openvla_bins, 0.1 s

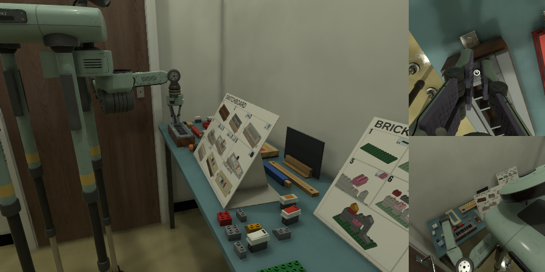R -157 -84 1375, 1 95 32, 100 2 -9, 8. Base. Camera 1184, -1 -95 -32

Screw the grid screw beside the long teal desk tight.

128 128 128 128 140 132 0 128 128 128
